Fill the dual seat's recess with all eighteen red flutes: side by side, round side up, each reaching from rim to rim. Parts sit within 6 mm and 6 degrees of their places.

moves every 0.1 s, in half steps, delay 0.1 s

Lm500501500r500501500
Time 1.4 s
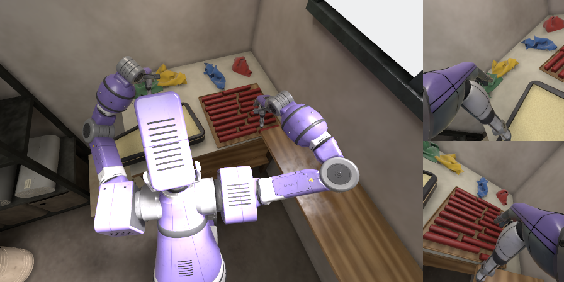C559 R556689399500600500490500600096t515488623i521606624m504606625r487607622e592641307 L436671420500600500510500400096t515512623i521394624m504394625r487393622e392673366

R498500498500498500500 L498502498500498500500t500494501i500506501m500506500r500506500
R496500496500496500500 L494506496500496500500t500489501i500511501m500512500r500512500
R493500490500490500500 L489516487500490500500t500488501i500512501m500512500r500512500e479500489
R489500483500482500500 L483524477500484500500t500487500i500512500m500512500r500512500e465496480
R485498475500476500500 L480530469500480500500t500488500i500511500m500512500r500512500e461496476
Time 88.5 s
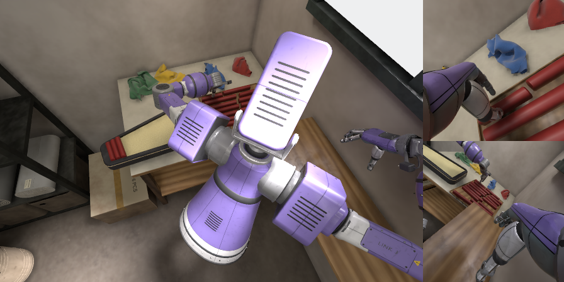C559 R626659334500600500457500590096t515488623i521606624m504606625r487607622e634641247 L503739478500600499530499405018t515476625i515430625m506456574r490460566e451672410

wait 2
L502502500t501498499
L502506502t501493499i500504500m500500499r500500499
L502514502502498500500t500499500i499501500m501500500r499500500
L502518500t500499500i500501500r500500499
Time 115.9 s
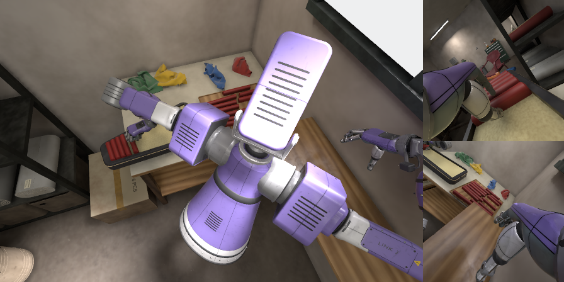C559 R626659334500600500457500590096t515488623i521606624m504606625r487607622e634641247 L402732391461590479580544541018t515477625i515430625m507456570r490460563e422636380

L492500496m500500502
L490500493
L490500493m500500502
L490500493m500500502
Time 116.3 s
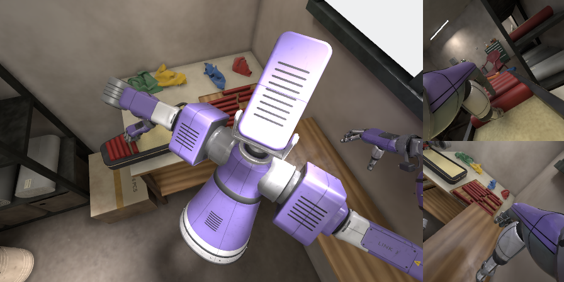C559 R626659334500600500457500590096t515488623i521606624m504606625r487607622e634641247 L400732391461590479580544541018t515476625i515430625m507457572r490460566e422636380

L492500496
L494500498
L496500498
hold
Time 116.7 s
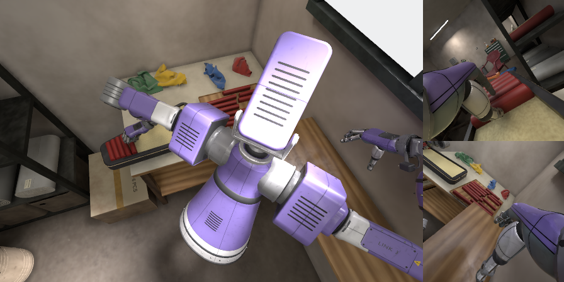C559 R626659334500600500457500590096t515488623i521606624m504606625r487607622e634641247 L399732390461590479580544541018t515477625i515430625m507457574r490460566e422635379

hold
hold
L502498502
L502494502
L504484504e495496486
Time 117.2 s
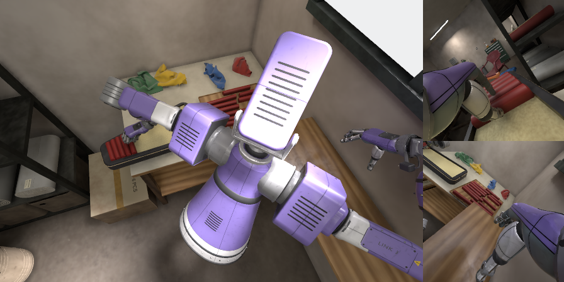C559 R626659334500600500457500590096t515488623i521606624m504606625r487607622e634641247 L399731390461590479580544541018t515477625i515430625m507457574r490460566e422635379

L506474506
L513468515500502500500
L521466527500508500500
L533474548502518496500
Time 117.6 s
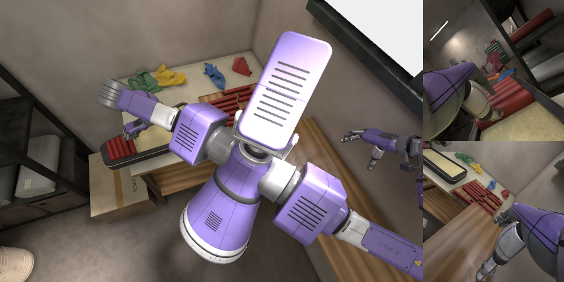C559 R626659334500600500457500590096t515488623i521606624m504606625r487607622e634641247 L401725393461590480581544539018t515477625i515430625m507457574r490460566e421632376

L544484565502528492500
L552492575502532492500
L554494581502534492500
L559494585502534492500
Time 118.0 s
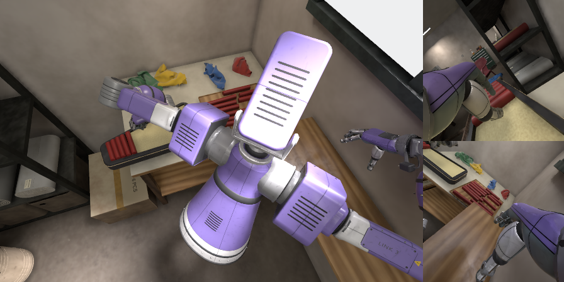C559 R626659334500600500457500590096t515488623i521606624m504606625r487607622e634641247 L410723406462592488589540524018t515476625i515430625m507457574r490460566e422633378

L564496582502532492500e507524524
L566498580503532490500
L564498576503532490500
L566498572500532492500
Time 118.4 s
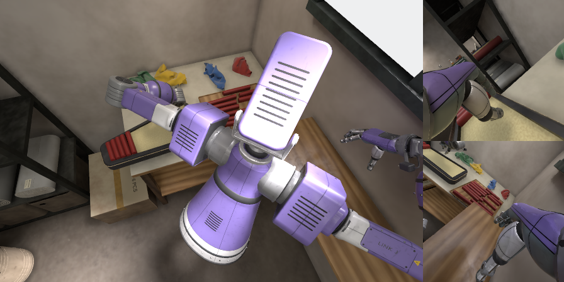C559 R626659334500600500457500590096t515488623i521606624m504606625r487607622e634641247 L425722425467595499595533500018t515476625i515430625m507457574r490460566e424638385

L568500572500530492500
L574504572500530492500
L578506572500530492500
L578502570498528492500
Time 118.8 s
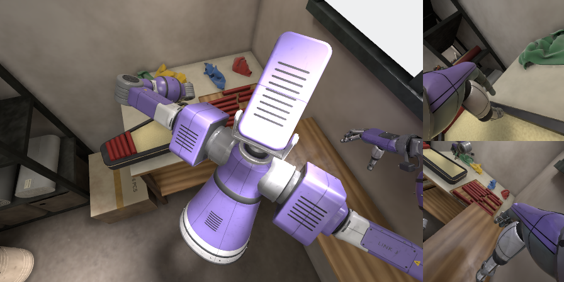C559 R626659334500600500457500590096t515488623i521606624m504606625r487607622e634641247 L440722440473596505594528479018t515476625i515430625m507457574r490460566e428644393

L580498569498528492500
L581494565498528492500
L583494563498528494500
L585496559498526494500
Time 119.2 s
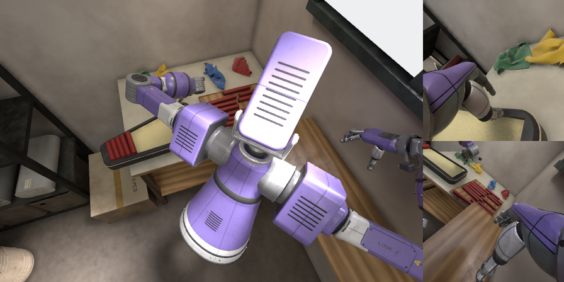C559 R626659334500600500457500590096t515488623i521606624m504606625r487607622e634641247 L457721454479598508589522461018t515476625i515430625m507457574r490460566e434650401

L589498555498526494500
L591498553498526494500e544524539
Re500498498 L593500553498526494500
L589502551498524494500
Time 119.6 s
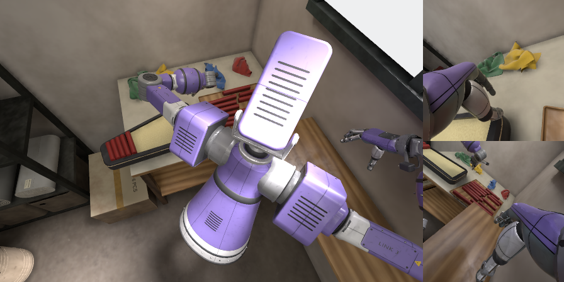C559 R626659334500600500457500590096t515488623i521606624m504606625r487607622e634640247 L474721464484598509582518446018t515476625i515430625m507457574r490460566e441655407

L591508549496524494500e554522537
L592500545496524494500
L600500542496524494500
L602500538498522494500
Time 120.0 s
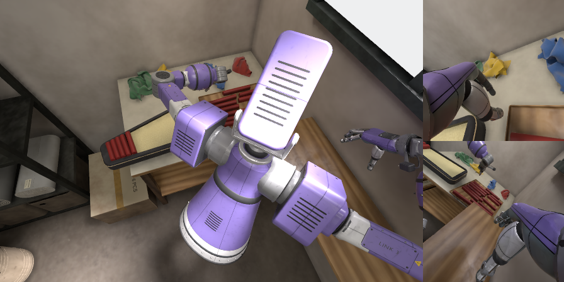C559 R626659334500600500457500590096t515488623i521606624m504606625r487607622e634640247 L494722474490599508573513432018t515476625i515430625m507457574r490460566e452659415

L602500534498522496500
L604496530496522496500
L605494526496522496500e571506526
L603494526496522496500
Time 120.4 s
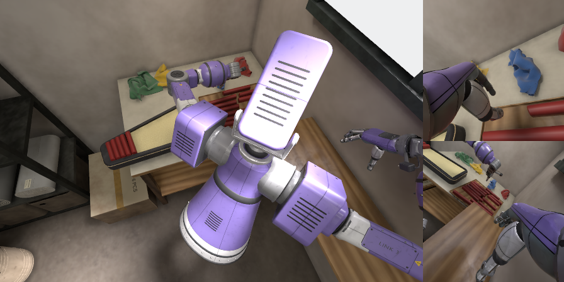C559 R626659334500600500457500590096t515488623i521606624m504606625r487607622e634641247 L518721482495600506560508420018t515476625i515430625m507457574r490460566e471664422

L597494525496520496500
L599496524496520496500
L599502518496520496500
L601502514496520498500
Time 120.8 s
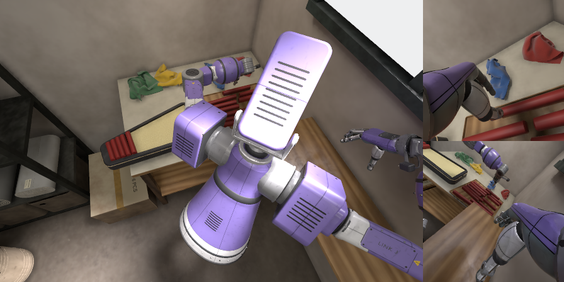C559 R626659334500600500457500590096t515488623i521606624m504606625r487607622e635641247 L536721486497600504549505413018t515476625i515430625m507457574r490460566e482665425

L604500512498520498500
L596504509498520496500e578496498
L580512508496518496500
L554524507498512498500
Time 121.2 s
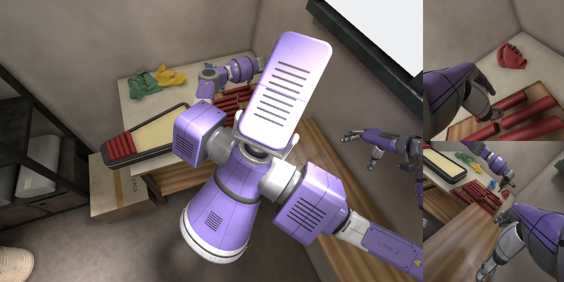C559 R627659334500600500457500590096t515488623i521606624m504606625r487607622e635641247 L559722489500600500535500406018t515476625i515430625m507457574r490460566e503665425

L534538502
L518550499
L508552498
L502550498
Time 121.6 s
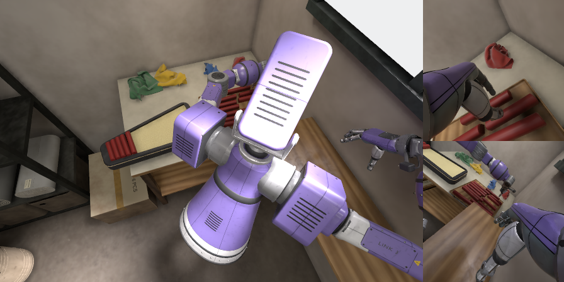C559 R626659334500600500457500590096t515488623i521606624m504606625r487607622e635641247 L564731489500600500533500406018t515476625i515430625m507457574r490460566e510669422

L500542498
L500532498
L500522498
hold
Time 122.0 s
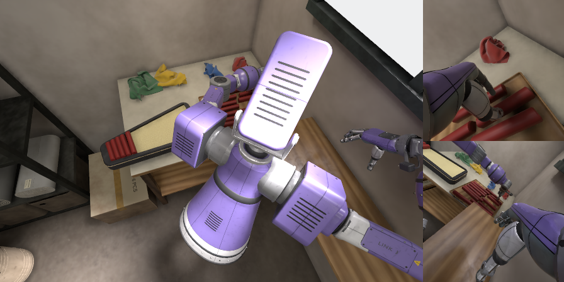C559 R626659334500600500457500590096t515488623i521606624m504606625r487607622e635641247 L564738488500600500533500406018t515476625i515430625m507457574r490460566e512672421

hold
hold
L498504500
L498508500
L498514500
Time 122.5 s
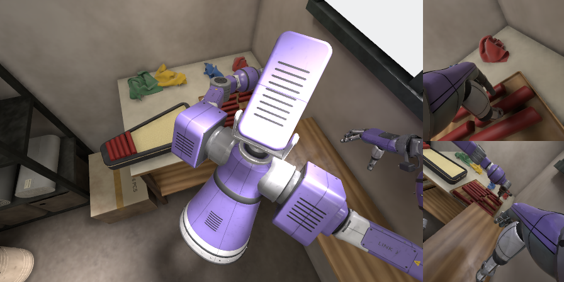C559 R626659334500600500457500590096t515488623i521606624m504606625r487607622e635641247 L564738488500600501533501406018t515476625i515430625m507457574r490460566e512673421

L500516500
L500516498498498500500
L502514496
L504510494
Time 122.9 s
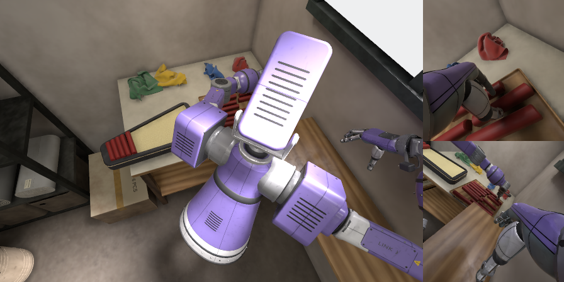C559 R626659334500600500457500590096t515488623i521606624m504606625r487607622e635641247 L564742488500600500534500406018t515476625i515430625m507457574r490460566e514674420

L502506494
L500506496
L498508500
L500510502
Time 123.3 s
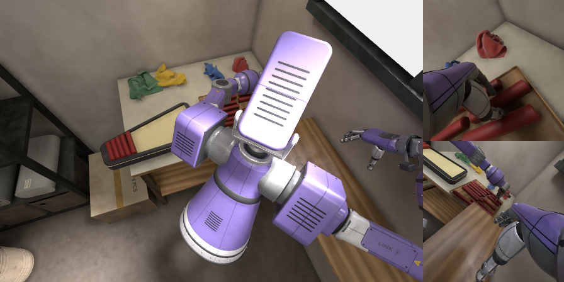C559 R626659334500600500457500590096t515488623i521606624m504606625r487607622e635641247 L564743487500600500534500406018t515476625i515430625m507457574r490460566e514675419

L500510504
L500510502
L500508502
hold
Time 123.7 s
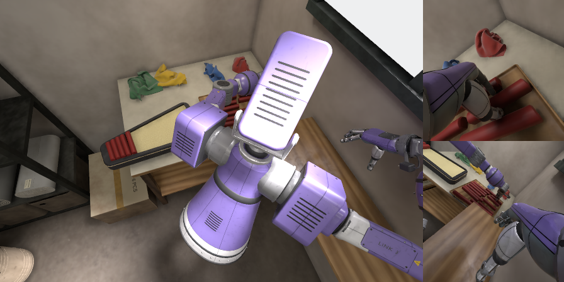C559 R626659334500600500457500590096t515488623i521606624m504606625r487607622e635641247 L564745488500600500534500406018t515476625i515430625m507457574r490460566e515676419

hold
hold
Lt500493500i500505500
hold
Lt500493499i500505500
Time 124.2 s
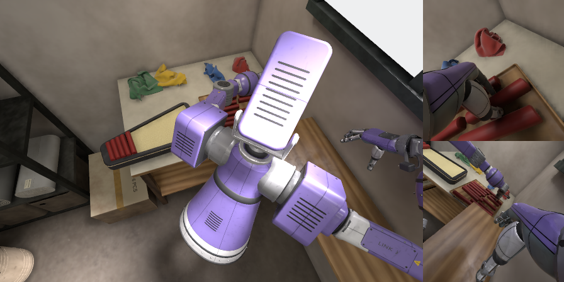C559 R626659334500600500457500590096t515488623i521606624m504606625r487607622e635641247 L564746488500600500534500406014t515473625i515433626m507457574r490460566e515676419

Lt500498499i500502499
Lt500494498i500506498m500500499r500500499
Lt501490497i501510497m500500497r500500497
Li501509498
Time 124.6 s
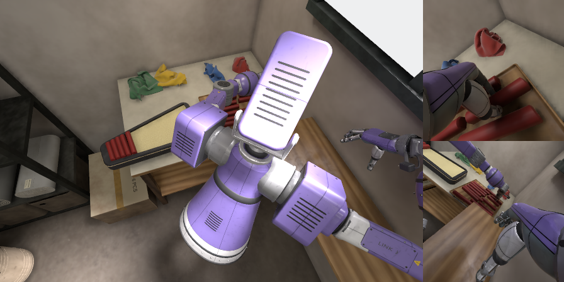C559 R626659334500600500457500590096t515488623i521606624m504606625r487607622e635641247 L564746488500600500534500406010t515471624i515434625m507457574r490460565e515676419

Lm500500497r500500497
Lt500492498m500500497r500500497
Lm500500497
Lm500500497r500500497
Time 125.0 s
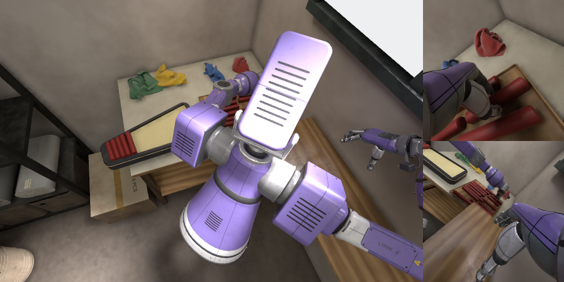C559 R626659334500600500457500590096t515488623i521606624m504606625r487607622e635641247 L564746488500600500534500406010t515470624i515434625m507456569r490460561e515676419

L500496500
L500486500m500500497r500499497
L500474500
L500466498m500500497
